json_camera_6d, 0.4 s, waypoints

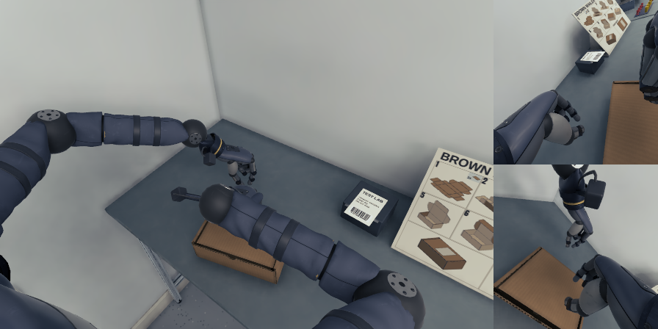R -14 134 774, 9 70 71, 32 -69 65, 20, tips 15 21 125, 15 69 126, 6 44 74, -10 40 66, -21 39 59. L -4 52 911, 17 80 58, -95 30 -14, 1, tips 15 -35 125, 16 -59 125, 6 -44 74, -10 -40 66, -21 -39 60. Base. Camera 1655, -9 -71 -69
{"right": {"position": [-0.014, 0.134, 0.774], "rotation": [-0.942, -0.168, 0.289, 0.322, -0.692, 0.646], "gripper": 0.020, "thumb": [0.015, 0.021, 0.125], "index": [0.015, 0.069, 0.126], "middle": [0.006, 0.044, 0.074], "ring": [-0.010, 0.040, 0.066], "little": [-0.021, 0.039, 0.059]}, "left": {"position": [-0.004, 0.052, 0.911], "rotation": [0.281, 0.525, -0.803, -0.945, 0.296, -0.138], "gripper": 0.001, "thumb": [0.015, -0.035, 0.125], "index": [0.016, -0.059, 0.125], "middle": [0.006, -0.044, 0.074], "ring": [-0.010, -0.040, 0.066], "little": [-0.021, -0.039, 0.060]}, "base": [0.000, 0.000, 0.000]}

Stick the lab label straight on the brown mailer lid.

{"right": {"position": [0.077, 0.111, 0.759], "rotation": [-0.908, -0.223, 0.355, 0.361, -0.846, 0.393], "gripper": 0.003, "thumb": [0.016, 0.037, 0.122], "index": [0.017, 0.055, 0.123], "middle": [0.006, 0.044, 0.072], "ring": [-0.010, 0.040, 0.064], "little": [-0.021, 0.039, 0.058]}, "left": {"position": [-0.002, 0.053, 0.911], "rotation": [0.281, 0.525, -0.804, -0.946, 0.295, -0.138], "gripper": 0.001, "thumb": [0.015, -0.035, 0.124], "index": [0.016, -0.059, 0.125], "middle": [0.006, -0.044, 0.074], "ring": [-0.010, -0.040, 0.066], "little": [-0.021, -0.039, 0.060]}, "base": [0.000, 0.000, 0.000]}
